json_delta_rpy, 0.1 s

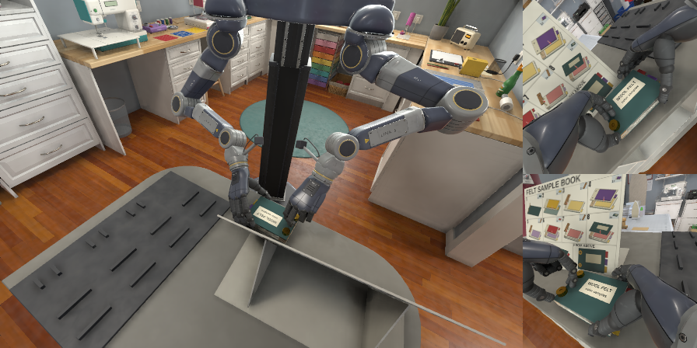R 435 -27 27, 22 66 -72, 97 -25 7, 96, tips 21 -8 124, 21 112 120, 1 102 124, -14 114 117, -29 111 98. L 451 81 43, 0 0 -100, -81 59 0, 32, tips 15 -24 125, 24 -71 125, 6 -70 125, -9 -40 64, -22 -40 58. Base. Camera 883 -3 597, -73 -5 -69, -14 99 7

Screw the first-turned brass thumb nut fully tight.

{"right": {"grip": 0.89}, "left": {"position": {"x": 0.2, "y": 0.6, "z": 0.1}, "rotation": {"roll": 0.1, "pitch": -0.2, "yaw": 10.6}, "grip": 0.35}}
